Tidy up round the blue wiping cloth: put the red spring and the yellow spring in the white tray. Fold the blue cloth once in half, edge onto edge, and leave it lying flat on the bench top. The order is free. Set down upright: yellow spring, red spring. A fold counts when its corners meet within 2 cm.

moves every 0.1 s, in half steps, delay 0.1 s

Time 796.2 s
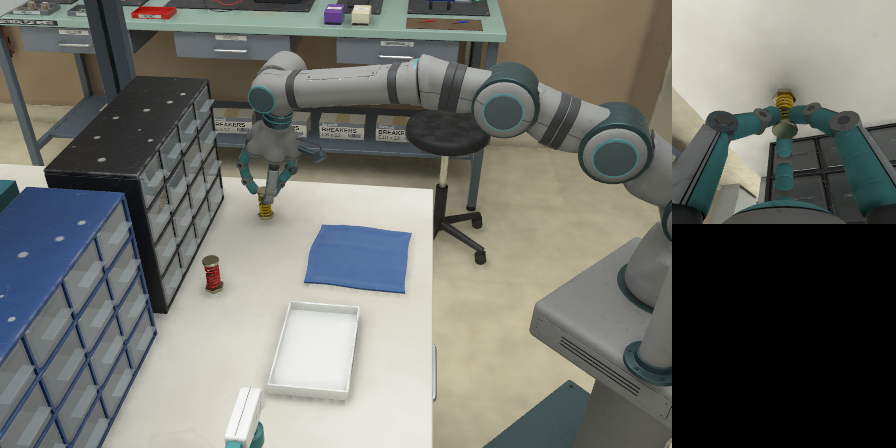C535 R461686546483598507422491438022t500485678i514508678m474515678e569609495

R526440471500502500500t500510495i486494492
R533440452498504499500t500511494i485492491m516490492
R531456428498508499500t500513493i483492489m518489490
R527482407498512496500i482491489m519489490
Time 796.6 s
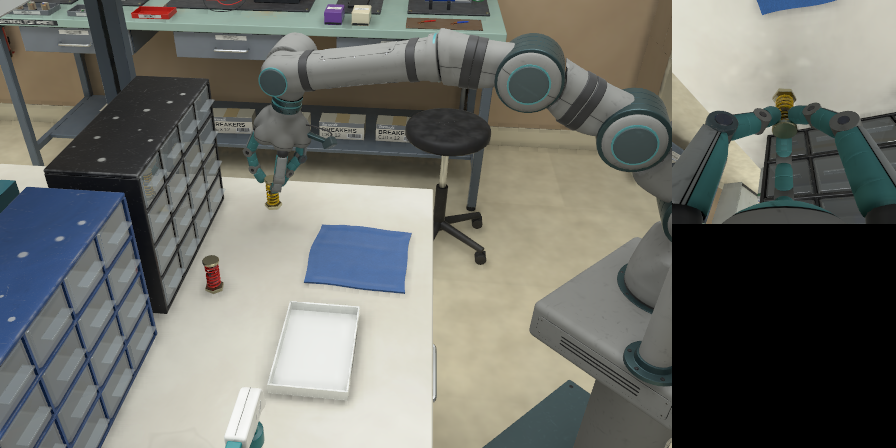C535 R467673538482598508420490440022t500485678i514508678m474515678e575596491

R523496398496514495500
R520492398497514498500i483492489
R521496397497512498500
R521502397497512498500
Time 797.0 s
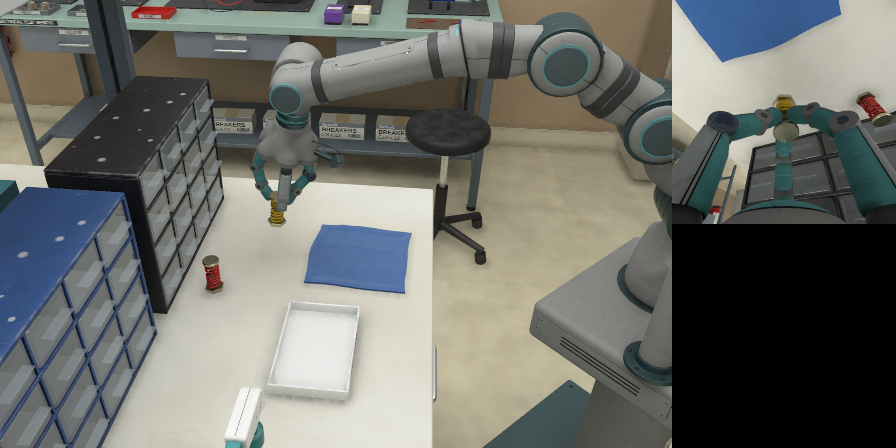C535 R473672515485599507414491449015t500490675i513504676m474513677e583585481

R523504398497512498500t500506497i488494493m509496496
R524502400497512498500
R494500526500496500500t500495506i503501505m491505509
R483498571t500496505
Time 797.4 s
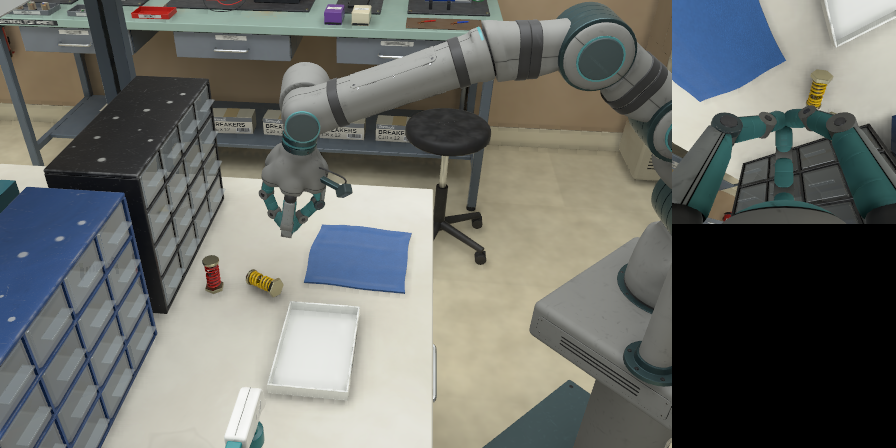C535 R477672495486599507411491456000t500493674i509505675m489506671e589578472

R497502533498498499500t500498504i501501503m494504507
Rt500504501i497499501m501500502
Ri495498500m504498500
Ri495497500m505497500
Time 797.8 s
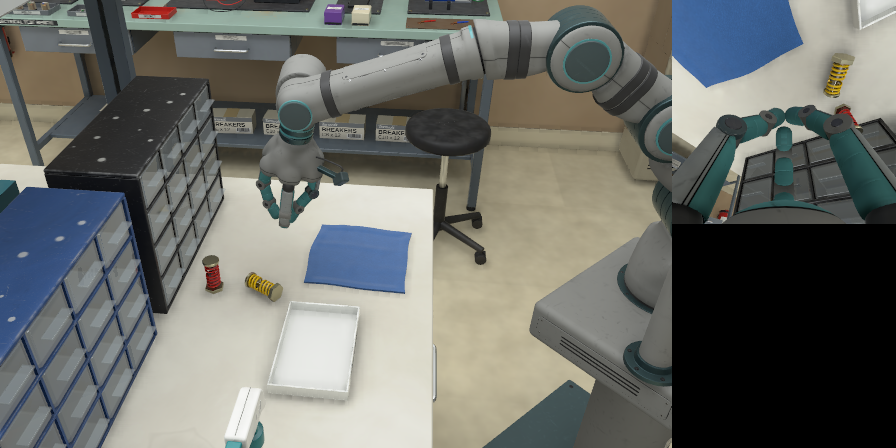C535 R475672504486599507412491453008t500492679i510506679m483510679e586581475

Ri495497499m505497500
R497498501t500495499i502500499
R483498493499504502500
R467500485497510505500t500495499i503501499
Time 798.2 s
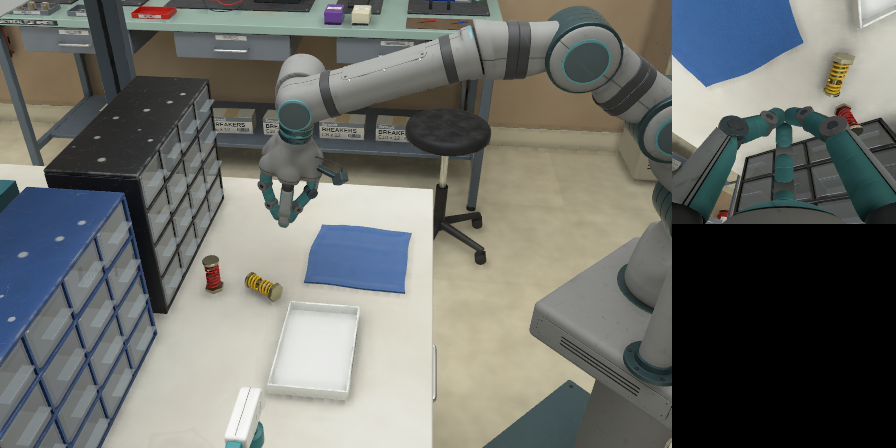C535 R474672504486599507412490454004t500490680i509505680m488507679e586581475

R448500474494516506500t500492500i507504500m495503500
R432496465493518508500t500495500i505503500m496502500
R424496460492520509500t500488500i511506500m490506500
R424498460492522509500t500496500i504503500m496502500
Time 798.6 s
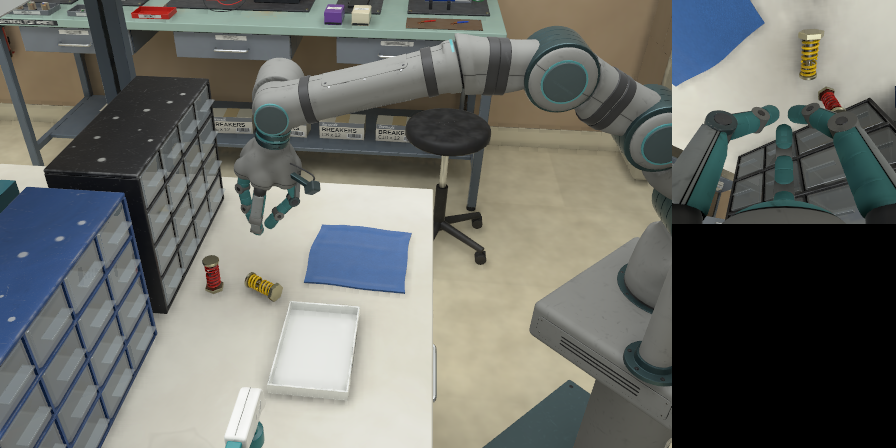C535 R461672497482598505407484466015t500482679i515508679m485509679e579587473

R426500461492522509500t500487500i512507500m488507500
R429500463492520509500t500496500i504503500m496502500
R442502468493516508500t500488500i511506500m489506500
R459502476494510506500
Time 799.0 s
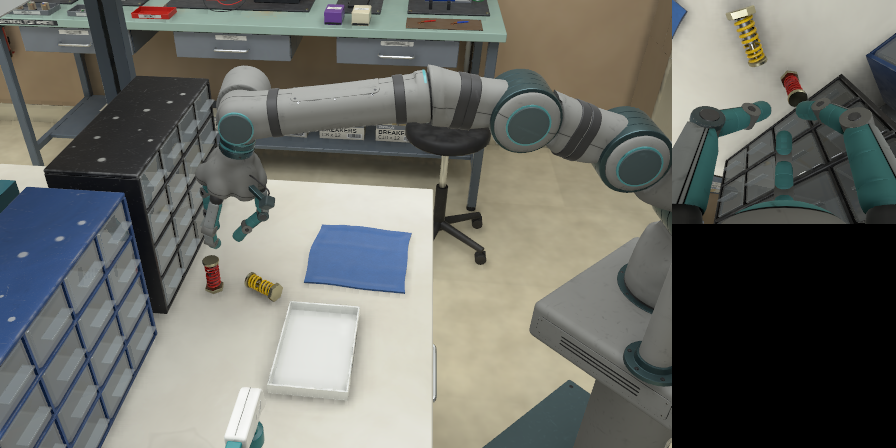C535 R445672489477597503404478483036t500472679i524514679m476514679e568603471

R478500487497506505500
hold
hold
hold
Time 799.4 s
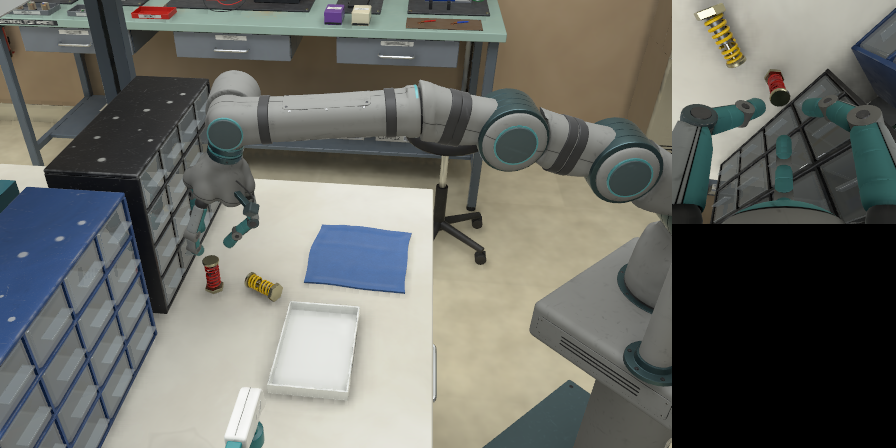C535 R441672486475597502404475487052t500464679i531518679m469518679e564610469

hold
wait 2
R500502500
hold
hold
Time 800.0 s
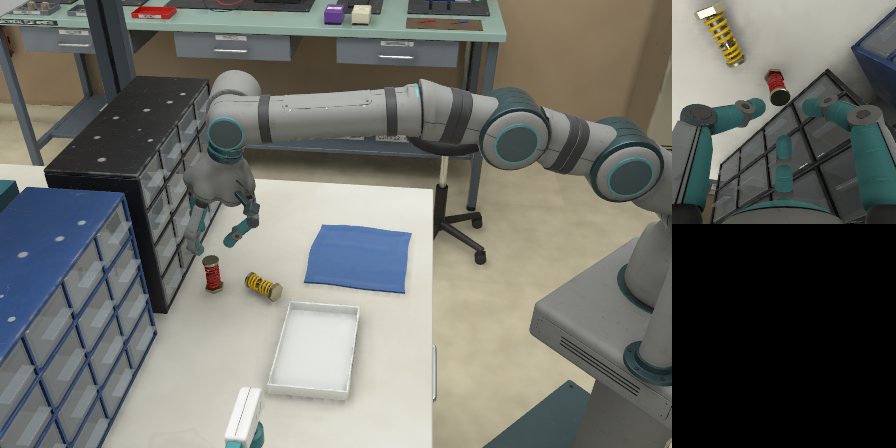C535 R441672486474597502404475487052t500464679i531518679m469518679e564609469

hold
R501518498
R499540497t500501500i499499500m501499500
R498550499t500505499i494497498m506497498
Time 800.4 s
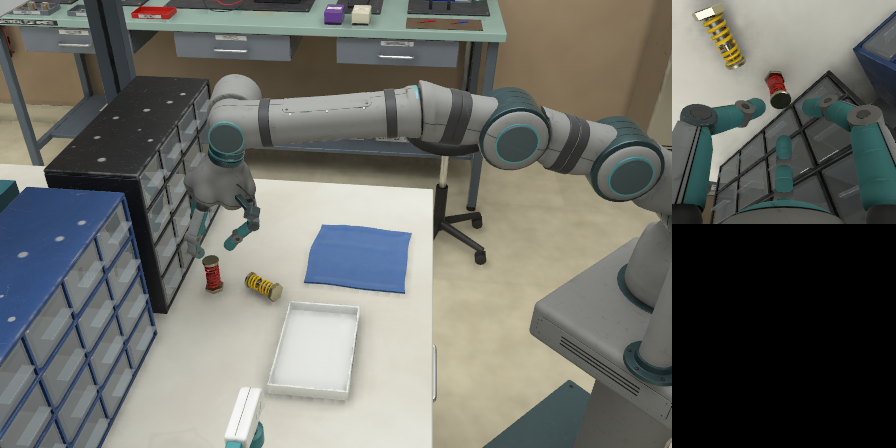C535 R441675486475597502404475487052t500464679i531518679m469518679e565609469

R497548501t500504500i497498500m504498500
R498542499t500506498i493496497m507496497
R499536497t500500501i501500500m499500500
R499518497i501501501m499501501
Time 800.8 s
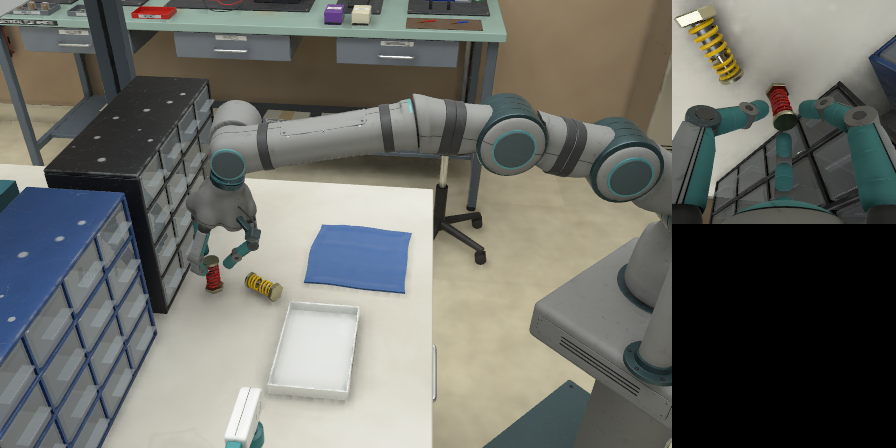C535 R440686486475597502404475487040t500470678i526515678m475515677e564612469

Rt500498501
Ri501501501
Rt500506499i496498500m504498500
Rt500506500i495497500m505497500
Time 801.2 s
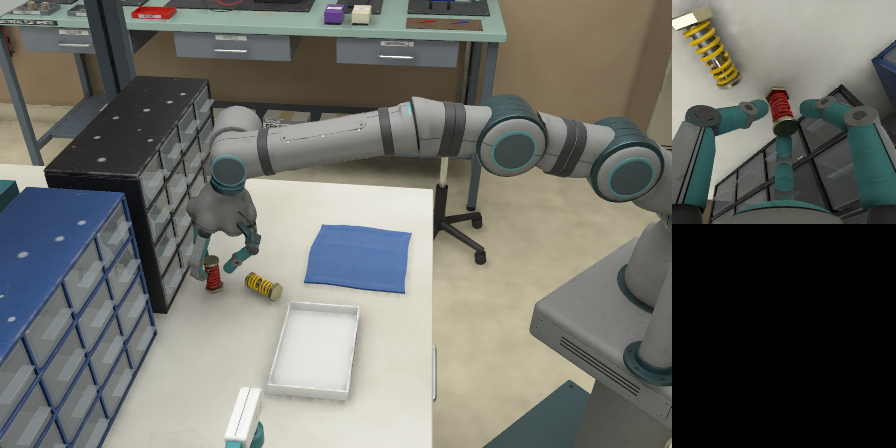C535 R440687485474597502404475487045t500468679i528516679m472516679e564612469

hold
Rt500505500i495497500m505497500
Rt500505500i495497500m505497500
Rt500505500i495497500m505497500
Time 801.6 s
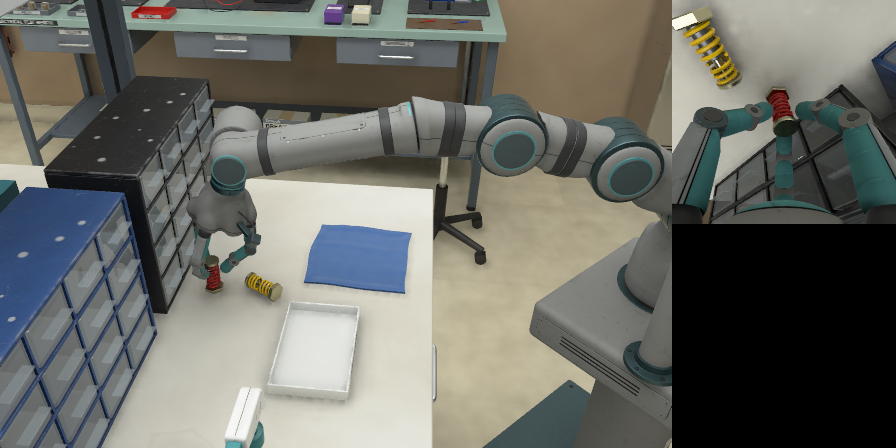C535 R440687485474597502404475487031t500475679i522513679m478513679e564612469

Rt500505500i495497500m505497500
Rt500501499i499499499m502499499
Rt500507496i491495494m510494494
Rt500513493i483490489m518490489
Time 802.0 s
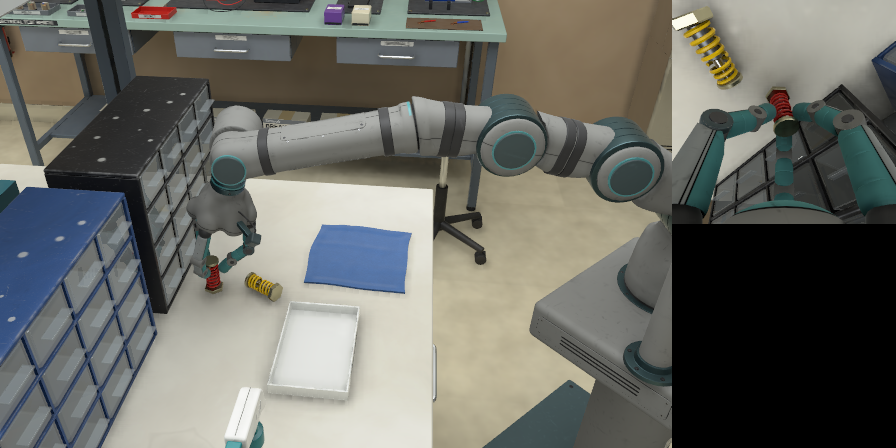C535 R440687485475597502404475487025t500478680i519511680m480512680e564612469

Rm516491490
hold
hold
Rm515492492
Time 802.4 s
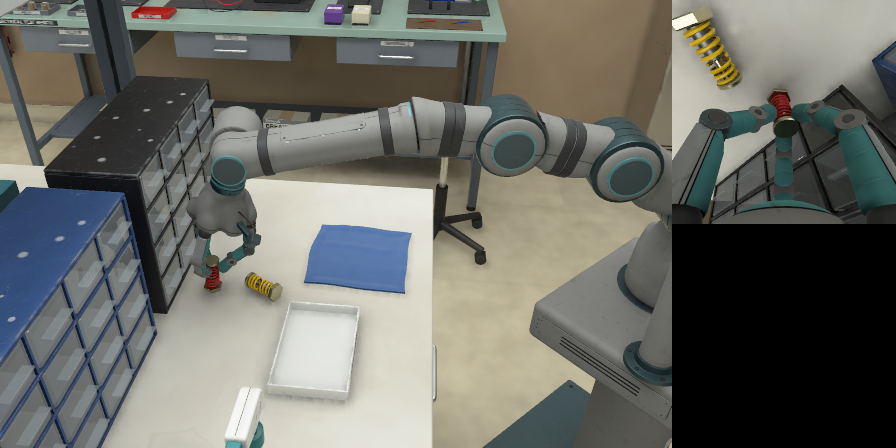C535 R440687485475597502404475487022t500479678i518510678m482510678e564612469

hold
R500496500
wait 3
R505480499i485491492m514493492
R511458497
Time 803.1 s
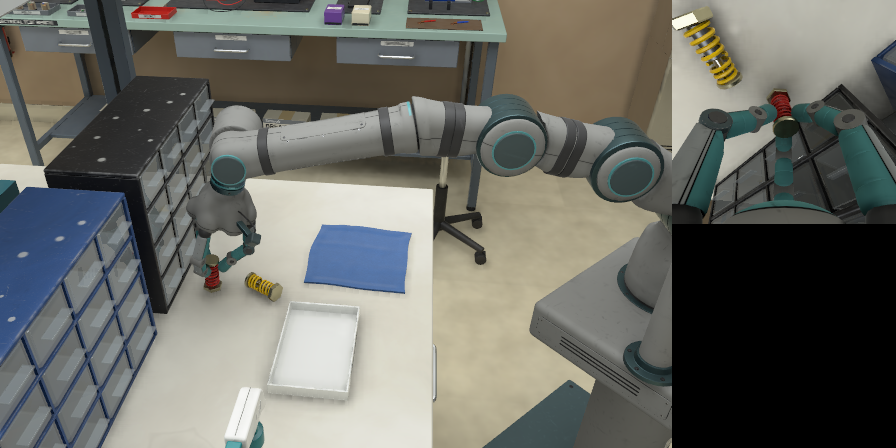C535 R440687485475597502404475487022t500479678i518510678m482510678e564612469

R518430497
R526416495t500513493i484490490m516492491
R537414480t500514493i482489489m518491490
R551432460500500496500t500515492i481489488m518491489
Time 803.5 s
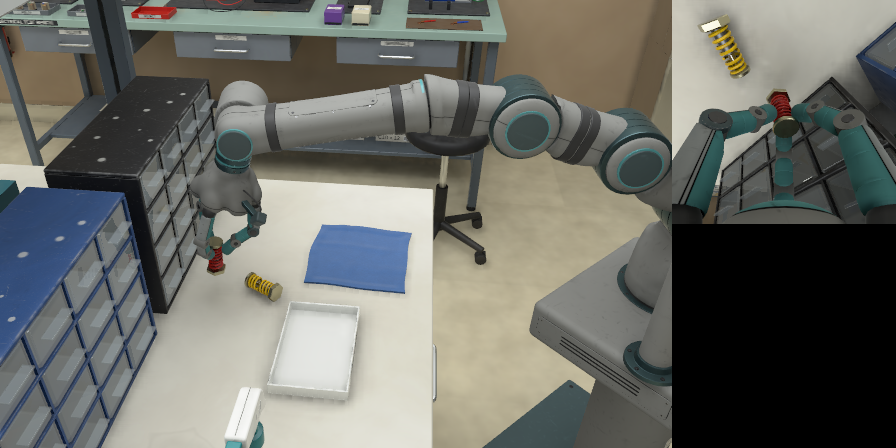C535 R444673484474597502404474487022t500480678i518510678m482510678e568602469

R560458445499500495500
R565482434499500495500
R566496427500500493500
R565496422500500493500
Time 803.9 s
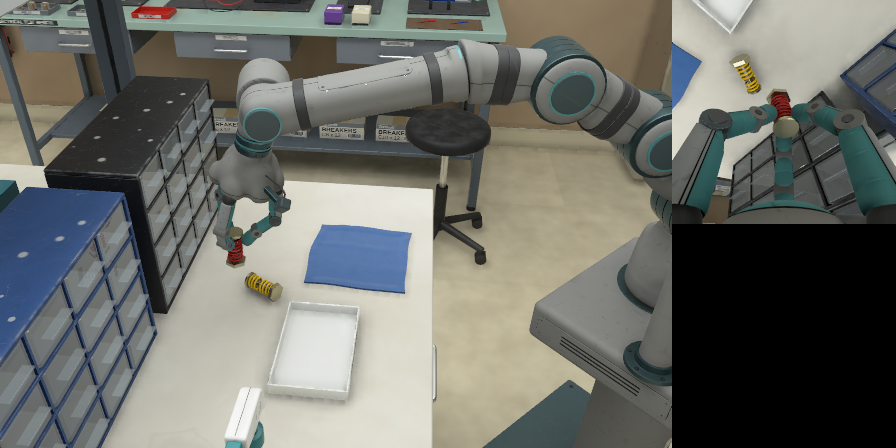C535 R457663473476597501404477487021t500480678i518510678m482510678e580587465

R563498421500500493500
R562500423500500493500
R565502422500500493500
R567500421499498495500
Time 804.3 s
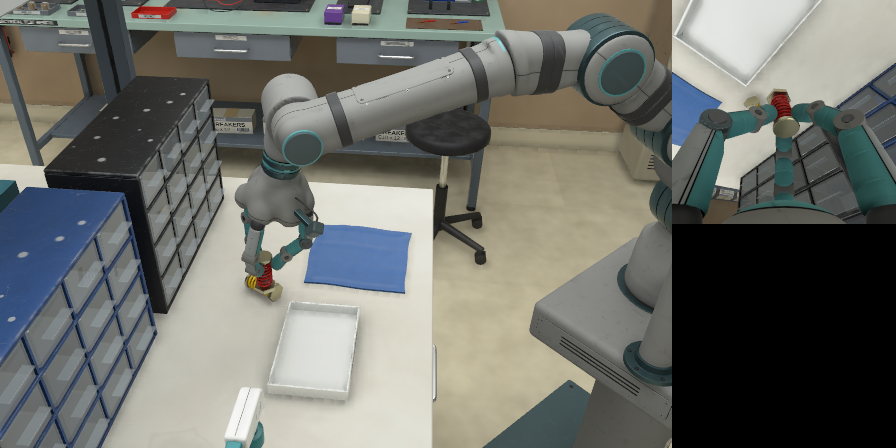C535 R469663458480598502403480487021t500480678i518510678m482510678e591578459

R569498422499498495500
R567504426500500493500
R552528440
R534554458499500495500
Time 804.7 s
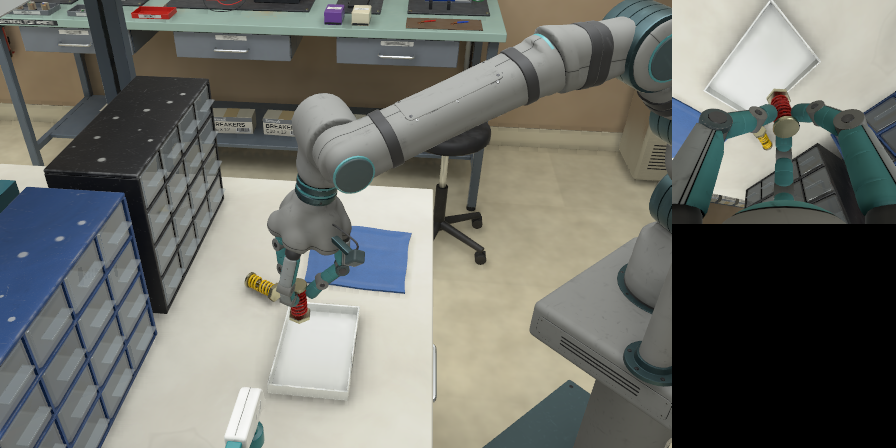C535 R486664438484599501402485486021t500480678i518510678m482510678e601572454

R518560478
R504548493
R500524500
hold
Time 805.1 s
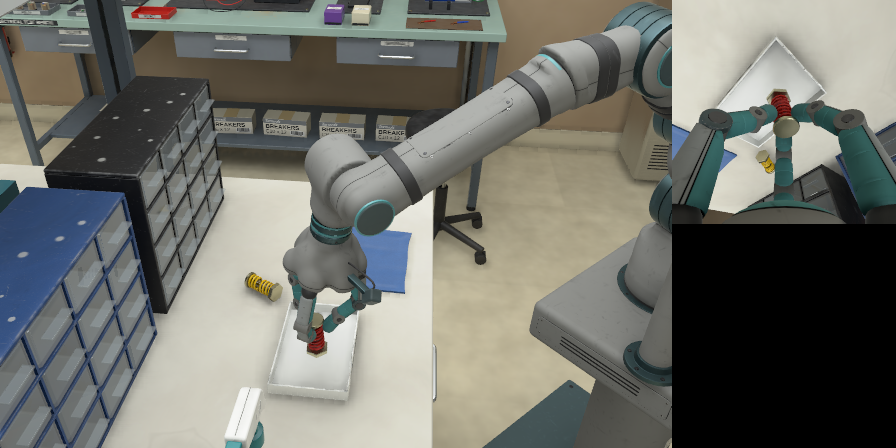C535 R491676432487599501402487486021t500480678i518510678m482510678e600573452

Ri482489489m517492490
hold
R499502502
R500514500
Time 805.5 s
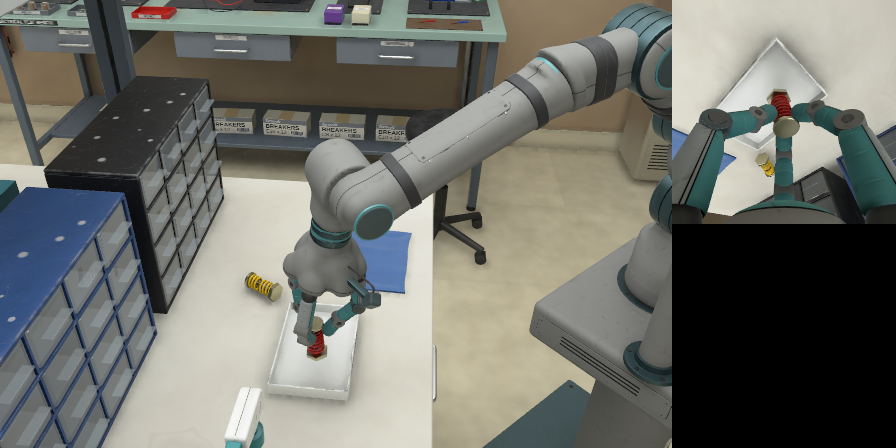C535 R491677432487599501402487486021t500480678i518510678m482510678e600573452

R500526500
R500532500
R500532500
R502526501
